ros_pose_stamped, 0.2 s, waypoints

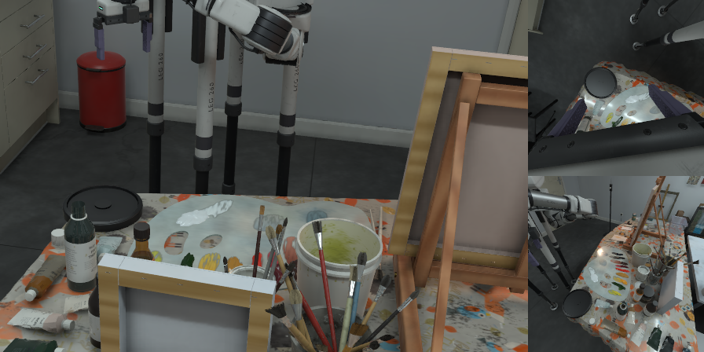R 183 -445 1114, 0 0 -100, 0 100 0, 110. Camera 1645 -1257 1697, -66 58 -48, 63 78 8
pose: {position: {x: 0.1825, y: -0.4452, z: 1.1140}, orientation: {x: 0.000, y: -1.000, z: 0.000, w: 0.000}}
gripper: {position: 0.1100}

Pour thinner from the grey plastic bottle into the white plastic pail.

idle: true
